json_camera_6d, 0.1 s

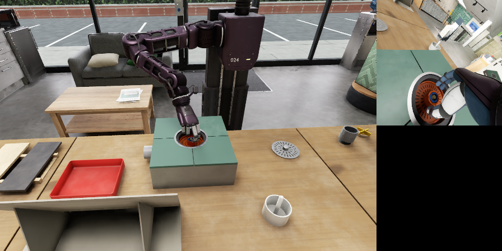R 12 35 755, 1 82 57, 45 51 -74, 45, tips 12 10 104, 20 68 105, 6 68 105, -8 34 56, -18 33 50. Base. Camera 567, -1 -82 -57
{"arm": {"position": [0.012, 0.035, 0.755], "rotation": [0.894, -0.267, 0.361, 0.449, 0.505, -0.737], "gripper": 0.045, "thumb": [0.012, 0.010, 0.104], "index": [0.020, 0.068, 0.105], "middle": [0.006, 0.068, 0.105], "ring": [-0.008, 0.034, 0.056], "little": [-0.018, 0.033, 0.050]}, "base": [0.000, 0.000, 0.000]}

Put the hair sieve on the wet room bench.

{"arm": {"position": [0.012, 0.044, 0.760], "rotation": [0.893, -0.267, 0.361, 0.449, 0.505, -0.737], "gripper": 0.044, "thumb": [0.012, 0.011, 0.104], "index": [0.020, 0.067, 0.105], "middle": [0.006, 0.068, 0.105], "ring": [-0.008, 0.034, 0.056], "little": [-0.018, 0.033, 0.050]}, "base": [0.000, 0.000, 0.000]}
